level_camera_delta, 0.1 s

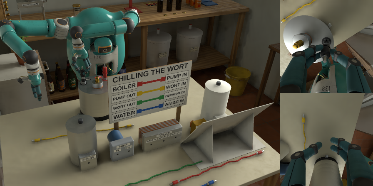R -524 904 1325, 0 100 0, -49 0 87, 21, tips 0 -20 146, 12 19 147, -12 18 146. L -307 826 1473, 3 100 4, -96 2 28, 15, tips 0 16 145, 12 -16 146, -12 -16 146. Base. Camera 1877, 1 55 84, 100 -2 0

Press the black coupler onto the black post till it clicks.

R500500500500500500501t500500500i500500500m500500500 L499502500500500500485t500489495i500508498m500510496 B500500500
